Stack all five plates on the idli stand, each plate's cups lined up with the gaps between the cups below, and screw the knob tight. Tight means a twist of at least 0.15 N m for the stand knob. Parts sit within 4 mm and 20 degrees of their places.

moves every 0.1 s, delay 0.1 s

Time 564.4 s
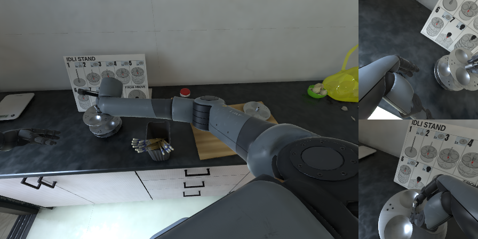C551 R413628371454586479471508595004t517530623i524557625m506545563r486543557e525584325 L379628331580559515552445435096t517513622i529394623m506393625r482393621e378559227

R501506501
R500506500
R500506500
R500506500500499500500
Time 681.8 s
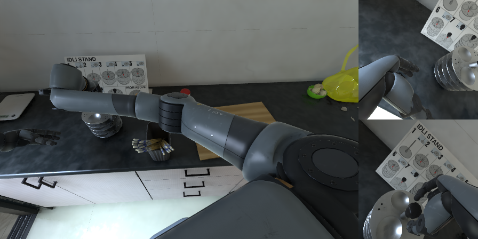C551 R412614370500600499474501596028t517516623i526577625m506544574r487541567e502573316 L379628331580558515552445435096t517513622i529394623m506393625r482393621e378560227

R500500501500464500500
R499500501499463500500
R499499501499462500500
R499500500500462501500
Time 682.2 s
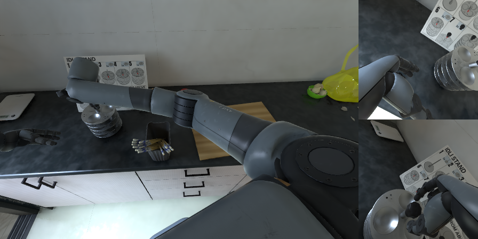C551 R412615371502600499428502570028t517516623i526577625m506544575r487541567e511576322 L379628331580559515552445435096t517513622i529394623m506393625r482393621e378560227

R499500500500463501500
R499500501499463500500
R498499501499469500500
R498499500499477501500
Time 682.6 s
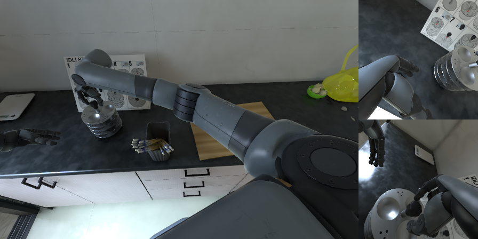C551 R411615372502600499403502522028t517516623i526577625m506544575r487541567e512572324 L379628330580559515552445435096t517513622i529394623m506393625r482393621e378560227

R499499499500487500500
R500499500500495500500
hold
hold
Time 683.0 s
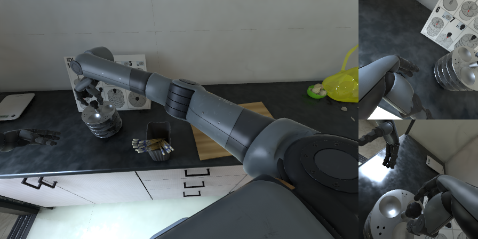C551 R410615373501600499400501506028t517516623i526577625m506544575r487541567e507568322 L379628331580559515552445435096t517513622i529394623m506393625r482393621e378560227

Rt500502500i500497499
Rt500505500i499494499
hold
Rt500504500i500496500
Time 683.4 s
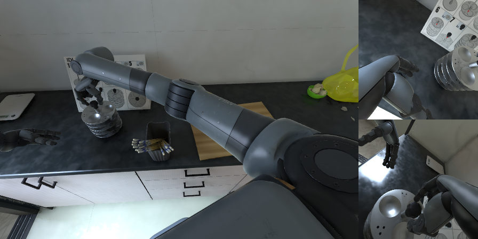C551 R410615373501600499400501506023t517519623i526573625m506544575r487541567e507568322 L379628331580559515552445435096t517513622i529394623m506393625r482393621e378560227

Rt500504500i500497500
Ri500497500
Rt500504500i500496500
Rt500504500
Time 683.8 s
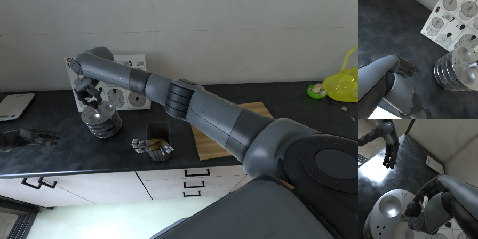C551 R410615373501600499400501506016t517523624i525569625m506544575r487541567e507568322 L379628331580559515552445435096t517513622i529394623m506393625r482393621e378560227

Rt500504500i500501500
R501499499500504500500t500503499i500498499
R501499499500509500500t501506499i500494499m500500498r500500498
R501500500500515500500t501510498i499490498m500500497r500500497e513507506
R501500500500520500500
